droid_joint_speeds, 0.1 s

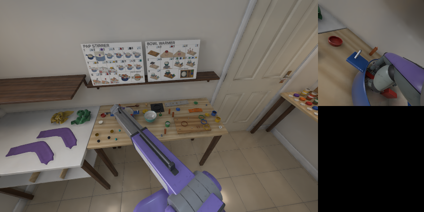R joints -12 77 254 -24 -43 43, 873 135 51, 5 2 -100, 95 -30 4, 9, tips 15 35 122, 24 59 122, 6 60 123, -7 29 64, -16 31 56. Torso joints 708. Base. Camera 31 136 892, 66 -31 -69, -43 -90 0

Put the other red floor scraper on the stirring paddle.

[0.00, 0.00, 0.000, 0.00, 0.00, 0.00, 1.00, 0.010, -0.060, 0.020, 0.010, 0.040, 0.010, 0.000, 0.020, 0.020, 0.000, 0.000, 0.000, -0.011, 0.004, -0.013, 0.000, 0.000, 0.000, 0.00]
